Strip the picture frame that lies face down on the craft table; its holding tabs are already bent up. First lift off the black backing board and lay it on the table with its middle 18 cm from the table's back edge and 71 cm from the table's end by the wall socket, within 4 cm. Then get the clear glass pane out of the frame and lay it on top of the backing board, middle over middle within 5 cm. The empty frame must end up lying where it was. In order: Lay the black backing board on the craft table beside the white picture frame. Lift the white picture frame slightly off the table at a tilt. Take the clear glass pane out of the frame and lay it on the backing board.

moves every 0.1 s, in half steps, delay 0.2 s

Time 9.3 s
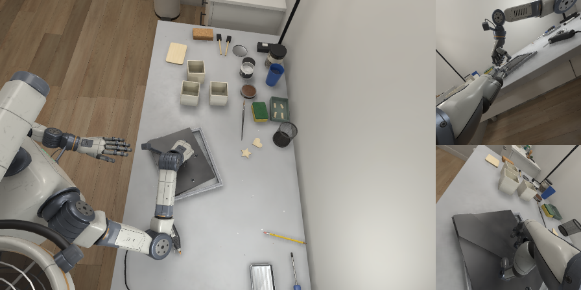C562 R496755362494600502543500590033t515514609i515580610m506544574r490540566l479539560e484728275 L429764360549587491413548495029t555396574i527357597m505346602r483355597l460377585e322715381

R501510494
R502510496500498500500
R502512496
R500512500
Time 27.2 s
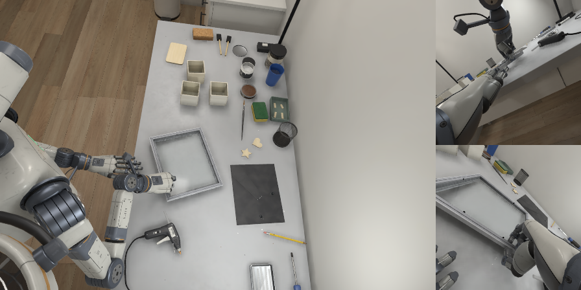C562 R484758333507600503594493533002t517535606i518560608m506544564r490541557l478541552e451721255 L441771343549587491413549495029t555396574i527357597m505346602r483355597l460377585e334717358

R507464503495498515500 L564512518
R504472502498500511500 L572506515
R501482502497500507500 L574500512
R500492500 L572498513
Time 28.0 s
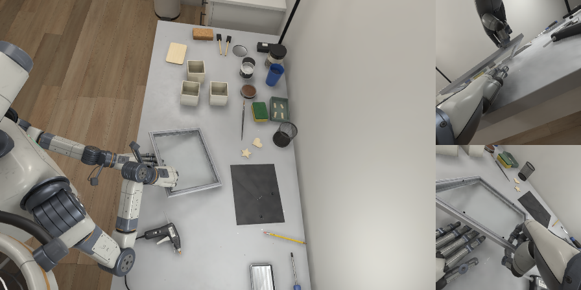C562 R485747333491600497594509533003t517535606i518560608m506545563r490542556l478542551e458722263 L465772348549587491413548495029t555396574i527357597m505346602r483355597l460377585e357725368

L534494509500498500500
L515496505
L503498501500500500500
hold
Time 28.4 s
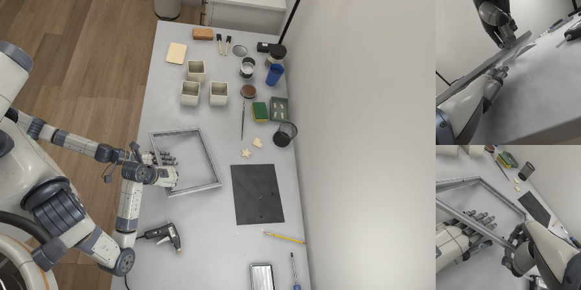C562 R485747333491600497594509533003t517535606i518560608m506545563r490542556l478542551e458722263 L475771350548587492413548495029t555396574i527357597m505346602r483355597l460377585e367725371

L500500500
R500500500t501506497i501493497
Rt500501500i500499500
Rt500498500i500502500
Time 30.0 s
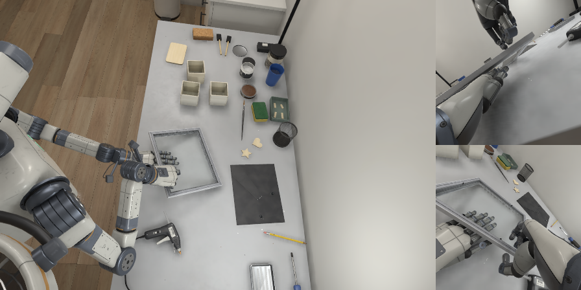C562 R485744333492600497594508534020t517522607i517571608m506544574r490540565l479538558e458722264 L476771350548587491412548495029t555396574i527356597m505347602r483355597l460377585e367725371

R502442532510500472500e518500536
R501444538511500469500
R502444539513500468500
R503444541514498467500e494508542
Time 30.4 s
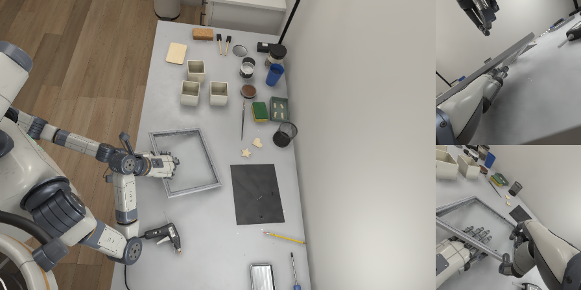C562 R485732339510599503594490534020t517522607i517571608m506544574r490540566l479539559e462722270 L475771350548587492412548495029t555396574i527356597m505347602r483355597l460377585e367725371

R502446539513500465500e475514542 Lm499499499
R502446539512500466500e465516542
R503446541512500466500e462514537 Lm500499498
R502456532510500472500e470510527 Lm500499498
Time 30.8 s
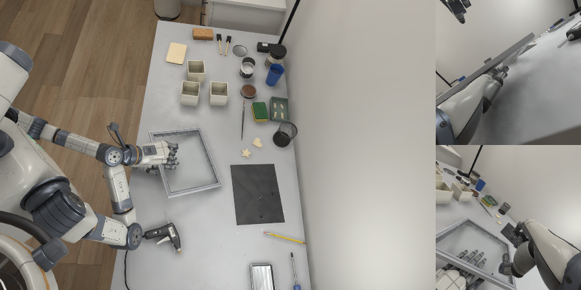C562 R487719348534593513588464531020t517522607i517571608m506544574r490540566l479539559e461724280 L475771350548587491412548495029t555396574i527356597m504347602r483355597l460377585e367725371

R501480516505500485500e485506510
R502496503
Lm500499499
hold
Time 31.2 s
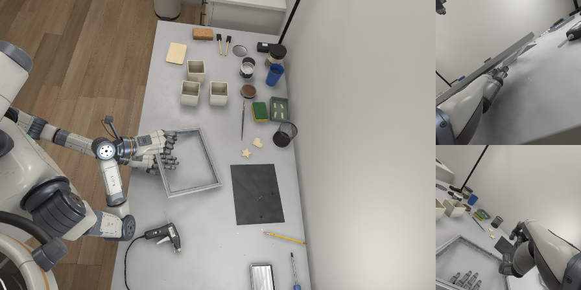C562 R488711354549586517581448529020t517522607i517571608m506544574r490540566l479539559e455726286 L476771350548587491412548495029t555396574i527356597m504347602r483355597l460377585e367725371

Rt500500501i500501502m500500501
Rt501496507i500507509m499501509
Rt501485515i501520516m499512532 Lm501499499
Rt501474516i502525514m499533546
Rt498472509i506521507m501554538
Rt498481501i503513500m501546518
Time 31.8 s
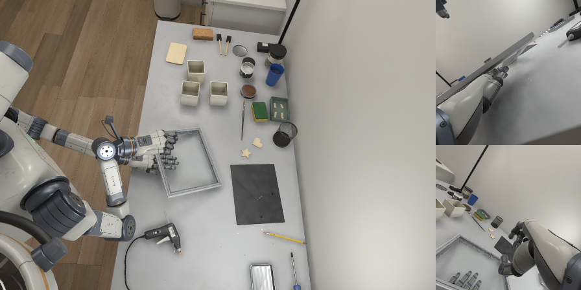C562 R488712354548586517581449529031t518517615i517581619m505545588r490540566l479539559e455726286 L476771350548587491412548495029t555396574i527356597m504347602r483355597l460377585e367725371

Rt498491499i504506499m501530503
Rm501513499
Ri502503499
Rt499505502i501497501m500496500 Lm500499499
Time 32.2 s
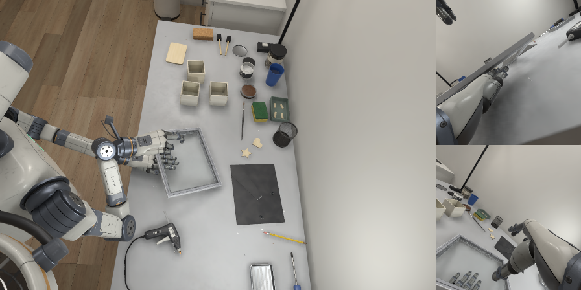C562 R488712354548586517581449529096t516489623i522603625m506600626r490540566l479539559e455726286 L475771350548587492412548495029t555396574i527356597m505347602r483355597l460377585e367725371

Rt499515502i500488501m500487501 L503494501501500494500
Rt500514501i500488500m500487500 L504488500503498491500
Rt500510500i500491499m500488500 L510484501506498484500
Rt500508499i500491499m500488499 L518482505509500480500
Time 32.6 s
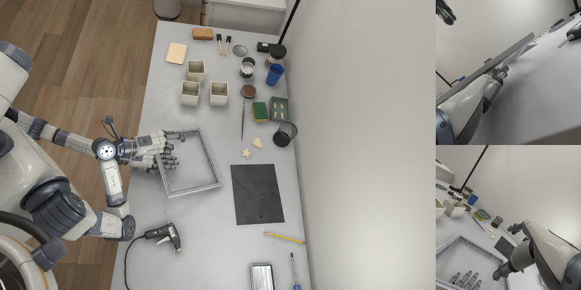C562 R488712354548586517581449529090t515494625i524599626m506599625r490540566l479539559e455726286 L476770350549587492413549495029t555396574i527356597m504347603r483355597l460377585e367725371

Rt500511500i500488500m500488500 L522480508509500477500m500498497
Rt500511500i500487500m500488500 L523478509510500475500
R501506502502500499500t500511500i500488500m500488500 L523478509510500475500
R505512504t500509500i500490500m500495500 L524478508510500475500
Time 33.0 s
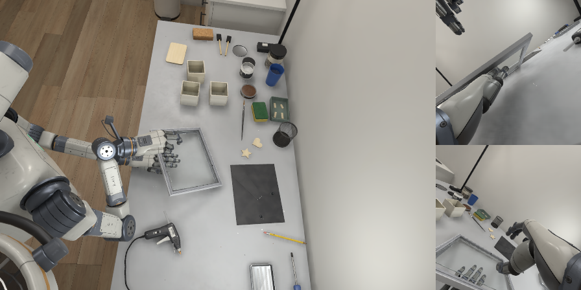C562 R488712354548586517581449529060t515508625i523585625m506583625r490540566l479539559e455726286 L480766351561579496421561497029t555396574i527356597m504348603r483355597l460377585e366728362

R507516503t500508500i500495500m500495500 L524478508510500475500
R508516502t500503500i500497500m500497500 L522480508509500477500
R509516503t500500499i500499500m500499500 L519482507507500481500
R509516503t501507498i500495499m500497499r500500499l500500499 L515486505505500485500
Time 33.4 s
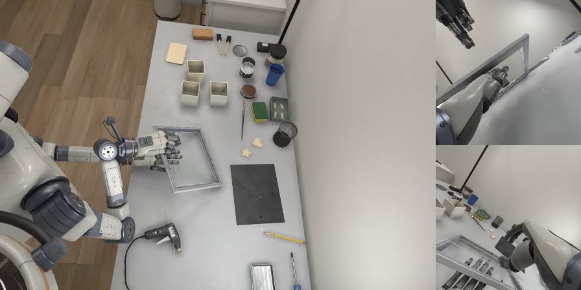C562 R489714354549586518580448529037t515521625i523572625m506573625r490540566l479539559e455726284 L485761354575567501433574502029t555396574i527356597m504348603r483355597l460377585e370729350

R506512501t500503500i500499500m500499500r501500500l501500500 L509490503
Rt501508499i500497500m500496499r500500499l500500499 L503496501501498497500
Rt500498501i500502501m500501501r500500501l500500501
hold
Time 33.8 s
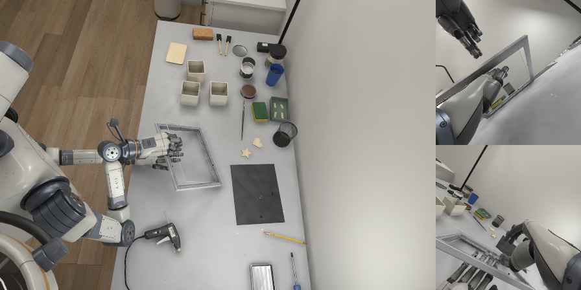C562 R490717355549585518580448529028t515526624i523568625m506569625r490540565l479539559e455726282 L489758355581558504441581505029t555396574i527356597m505347602r483355597l460377585e374729345

R501500502
R507512503 L500498500
R512528504501498497500
R519536504 Lm499498498
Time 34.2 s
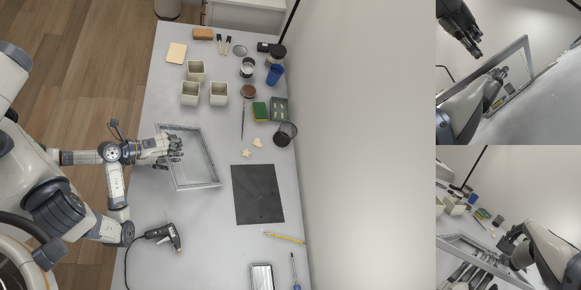C562 R491717355549585518580448529031t515524624i523570626m506570625r490540566l478539560e455726282 L489758355581558504442581504029t555396574i527356597m505347602r483355597l460377585e374729344

R523534506
R524528508 Lm499498498
R522524508
R513516506
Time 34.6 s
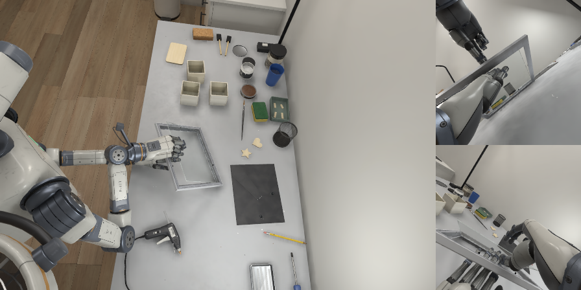C562 R494724356550585518580447530031t515524624i523570626m506570626r490540566l478539560e456726278 L489758355581558504442581504030t555396574i527356597m504346602r483355597l460377585e374729344

hold
hold
R500500500t500504500i500495500m500496500
Rt500505500i500494500m500494500
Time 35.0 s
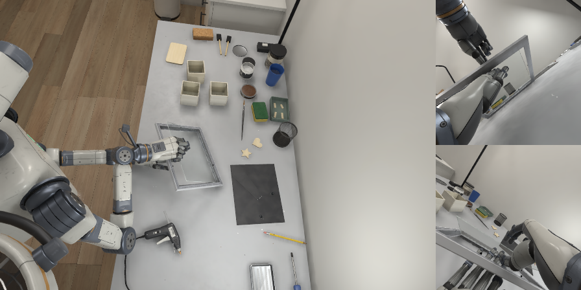C562 R497727357550585519579447530031t515524624i523570626m506570626r490540566l478539560e456725277 L489758355581558504442581504030t555396574i527356597m504346602r483355597l460377585e374729344

Rt500505500i500494500
Rt500505500i500494500m500494500
Rt500504500i500494500m500494500 Lm500499499
Rt500504500i500494500m500494500
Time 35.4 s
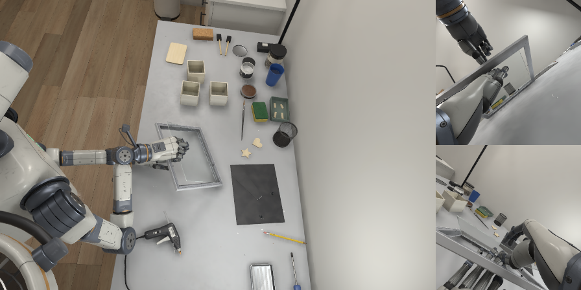C562 R498727357550585519580447530020t515529624i523564626m506565626r490540566l478539560e456725277 L489758355581558504442581504030t555396574i527356597m504346602r483355597l460377585e374729344

Rt500504500i500493500m500494500
Rt499505500i500493500m500494500 Lm500498498
Rt499505500i500493500m500494500 Lm500498497
Rt500505500m500494499 Lm500499499
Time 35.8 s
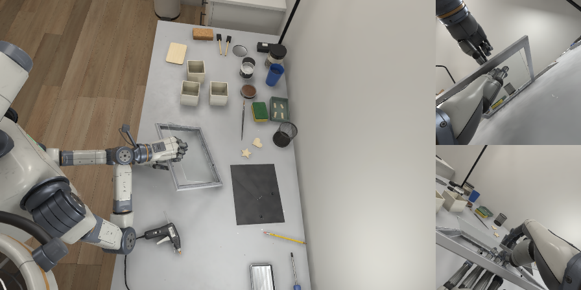C562 R498727357550585519579447530007t516534625i524556626m506557626r490540566l478539560e457725277 L489758355581558504442581504030t555396574i527356597m504346602r483355597l460377585e374729344

Rt500505500 Lm500502502
Rt501510497i499494498m499496498r500500499l500500499 Lm500503502
Rt502521491i497489495m499492495r500500497l501500497 Lm500501500
Rt504531484i495484492m499487491 Lm500497495
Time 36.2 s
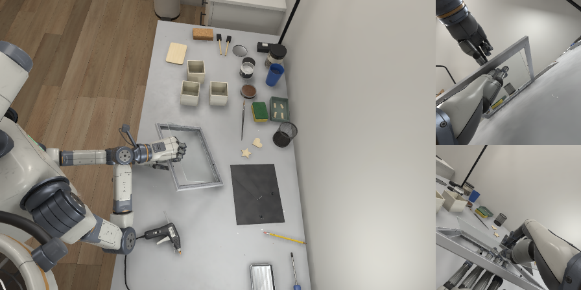C562 R497727357550585519579447530000t515537625i524552626m507552626r490540566l478539560e457725277 L489758355581558504442581504029t555396574i527357597m504347603r483355597l460377585e374729344

Rt504530485m499487492r500500497l501501497 Lm500495494
Rt504530485i494484493m500487493r500500497l501500497
Ri493486494m501489494r500500497l500500498 Lm501497496
Rr500500497l500500498
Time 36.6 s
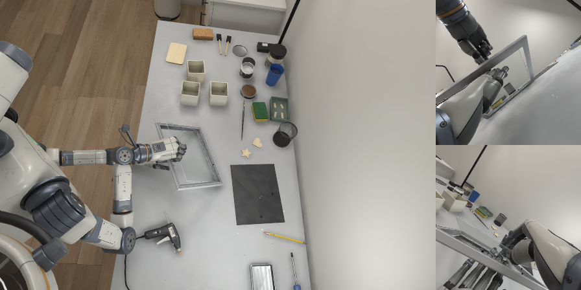C562 R498727357550585519579447529000t515538624i527549625m504549624r490540563l479540556e456725277 L489758355581558504442581504030t555396574i527356597m504346601r483355597l460377585e374729344

L497502499499500503500
Ri498484493m497489494r500501497l500501498 L484512494494500513500m500497497
L469524489490500525500
L462530486487498532500
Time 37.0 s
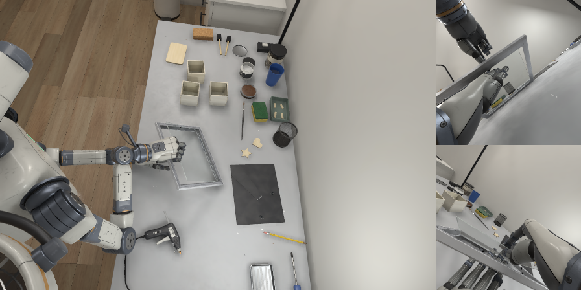C562 R497727357550585519579447530000t515538624i520549625m508550624r490540560l479540554e456725277 L489758355580560504440580504031t555396574i527356597m505345598r483355597l460377585e374729345

Ri497485493r500501498l500501498 L464530485486498533500m500501502
L464530485486500533500m499502503
R501500502502500496500 L464530488487500532500m499503504
R503498501506500484500t503532485i496487494r499501499 L462534489490500528500m499503504
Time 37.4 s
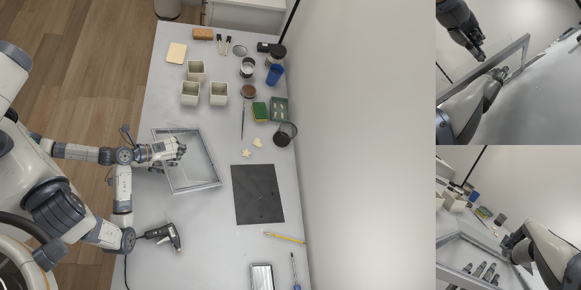C562 R498727357550585519579447530000t515537624i523548625m504549624r490541557l478541551e456725277 L480765351563577498423563496031t555396574i527356597m505343598r483355597l460377585e366728356

R503498501510500472500e505496478 L459534488494500520500
R503498501512500466500 L454530487498500511500m500502501
R504494502512498466500 L448522486m501500499
R504486502513498468500 L443512485m501499499
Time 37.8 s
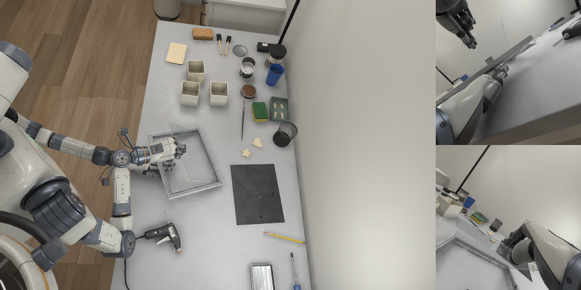C562 R498727357561576523571434526000t515538624i524549625m503549624r490542556l478541551e457725274 L471773348548587493412548492029t555396574i527356597m504347603r483355597l460377585e364726367

R506472501512498471500 L439506487m500499499
R512452497508500483500 L440502489
R530442490503504493500t503531485i495485493m502488493r500501500 L440500489m500499498
R560458478501508497500 L441494493m500499498
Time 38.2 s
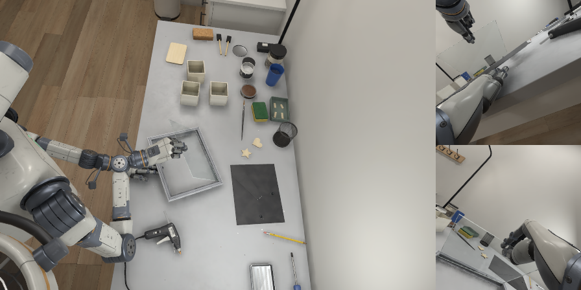C562 R500722358576558529554419521000t514539624i524549625m503550625r490542556l478541551e457724271 L458775346548588493412547492029t555396574i527356597m504347603r483355597l460377585e353725362

R585484469499510498500e542478480 L443490501501502497500
R594498465500510500500m503487492 L448484512501502494500m500500501
R599498465502510499500 L450478523503500493500
R596498464502512499500 L451474527503500493500
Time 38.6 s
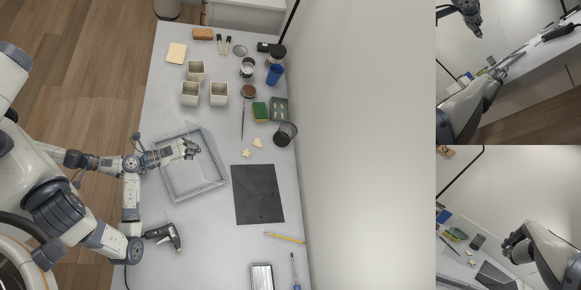C562 R515715353578557525554418518000t514539624i523549625m502550625r490543556l478541551e463721269 L446774345549587492413549493030t555396574i527356597m504347601r483355597l460377585e340721358

R596498464502512499500t503530485m500488493 L452474526503500493500
R594498465500512500500e534476490 L452476526503500493500
R594498465500510500500m498489494 L456478521503500493500m500500499
R597498466501510497500 L473488513
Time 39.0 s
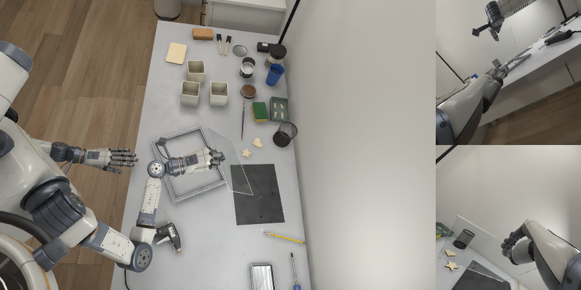C562 R536715345580557519556418513000t514539624i523549625m509550625r490543556l478541551e470717265 L435768351554584494416553494030t555396574i527356597m504346602r483355597l460377585e329714356

R596500464501512497500 L492496505m500500499
R596500464500512500500m502484491
R593500466500510500500e528480513 Lm500500501
R589510469500510500500e526482519
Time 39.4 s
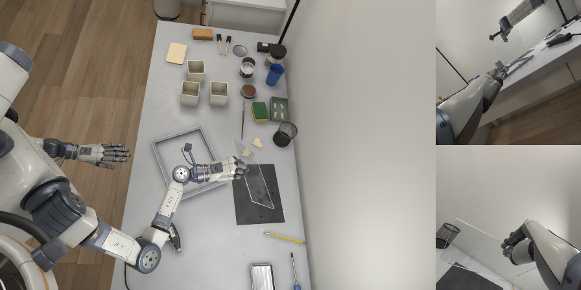C562 R557715337581557512556418508000t512539624i523549625m502551625r490543556l478541551e477712265 L431765354556583495417555494030t555396574i527356597m504347601r483355597l460377585e324709353

R574526471500510500500m500486492e517490522
R529554482
R483580492 Lm500500499
R450590499
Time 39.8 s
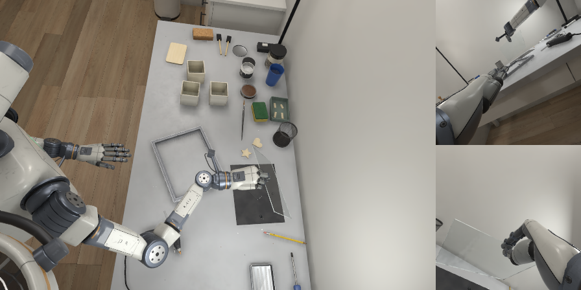C562 R575719329582558506557418504000t513539624i523549625m506551626r490543556l478541551e482709269 L431766354556583495417555494030t555396574i527356597m504346602r483355597l460377585e324709354

R440582499 Lm500500499
R447572496m498488493
R462562496
R473554498
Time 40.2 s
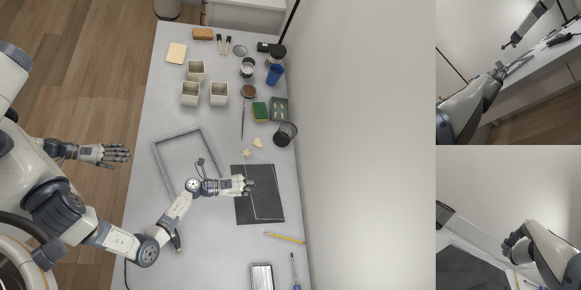C562 R565737329582557506557418504000t514539624i523549625m507550625r490543556l478541551e476714269 L431766354556583495417555494030t555396574i527356597m504347601r483355597l460377585e324709354

R483538499
R490522499
hold
hold
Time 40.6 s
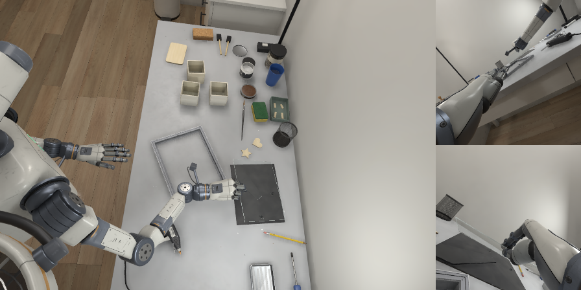C562 R560747328582557506557418504000t513538624i523549625m506550625r490543556l478541551e471717270 L431766354556583495417555494030t555396574i527356597m504347601r483355597l460377585e324709354

R500500500499500503500t504529487m499489494
R499508498498500508500t502515495i499493497m500495497
R497518499497502514500t500499500i500501500m500501500
R497522499498502516500t500498499i500503500m500503500
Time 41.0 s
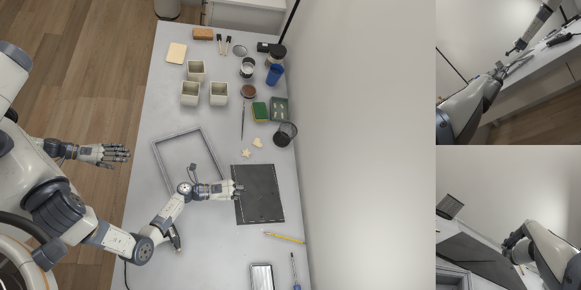C562 R559747328582558506557418504000t514538624i523549625m506550625r490543556l478541551e471718270 L431766354556583495417555494030t555396574i527356597m504347601r483355597l460377585e324709354

R496522500498500516500t499497499i500505500m500505500
R494520499499500517500t500495499i500512500m500510500r500499502l500499501e506496494
R494518499498500516500t501496500i500513501m500509501r500497504l500499503
R499510498499500510500t502497500i500507500r500498506l501498506
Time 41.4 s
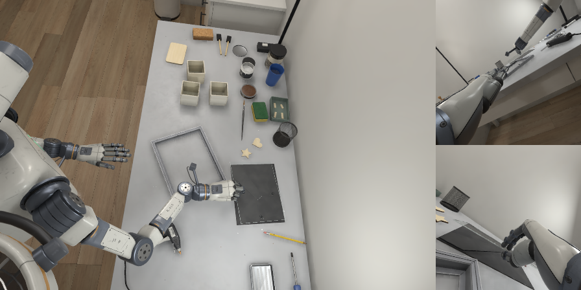C562 R558753328574567505566425505006t513532624i523553625m506554625r490543556l478541551e470718270 L431766354556583495417555494030t555396574i527356597m504347601r483355597l460377585e324709354

Rr500499504l500500504
Rl500500502
Rt501502500i500499500r500500502l500500502
R498500501
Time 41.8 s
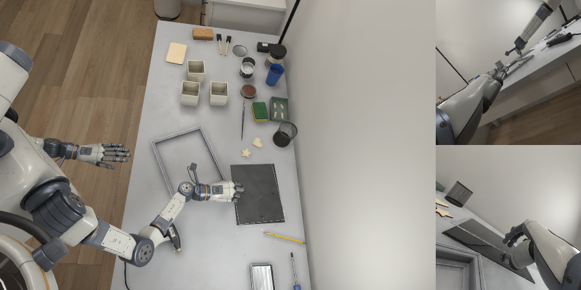C562 R558755328570571505571430505019t515527624i523562625m506561625r490540562l478540556e471717269 L431766354556583495417555494030t555396574i527356597m504347601r483355597l460377585e324709354

R498504501499500503500t501503500r500500502
R498508501498500508500r500500502l501500502
R501508502499498510500t500503500r500500502
R501508502499498510500
R500510500499500510500r500500501
R500510500499500510500t500503499
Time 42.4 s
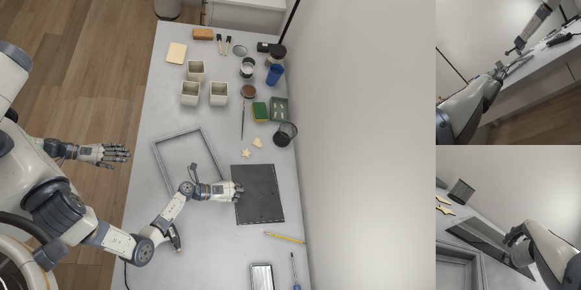C562 R557756328567574505574433506017t516529625i523561625m506561625r490540565l479539559e471717269 L431766354556583495417555494030t555396574i527356597m504347601r483355597l460377585e324709354

R498508501500500507500
hold
hold
R497500499t500499500
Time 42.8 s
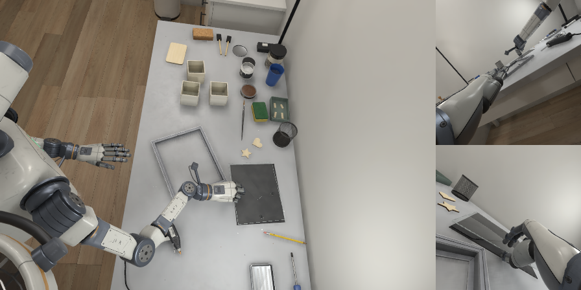C562 R557758328562578504578438506015t515532624i523561625m506561625r490540566l479540559e472717269 L431766354556583495417555494030t555396574i527356597m504347601r483355597l460377585e324709354

R487500499
R476498496
R465494497
R459488496
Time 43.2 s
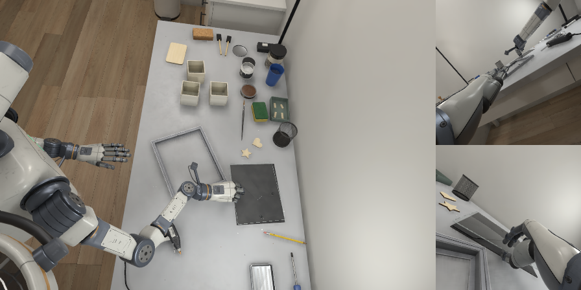C562 R556759328562579504578438506015t515531624i523561625m506561625r490540566l479540559e471717269 L431766354556583495417555494030t555396574i527356597m504347601r483355597l460377585e324709354

R455472496t500502500
R455454496
R452438495
R453428497
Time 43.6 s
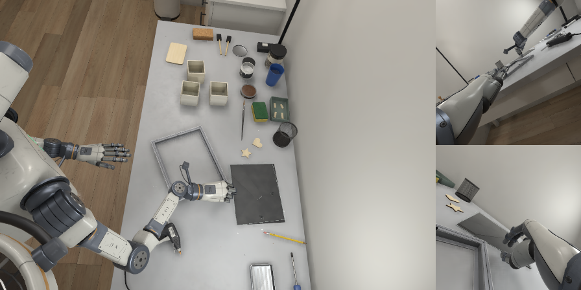C562 R547755327562579504578438506015t515531624i523561625m506561625r490540566l479540559e468718264 L431766354556583495417555494030t555396574i527356597m504347601r483355597l460377585e324709354

R453424497e503488475
R457428497
R475456497
hold
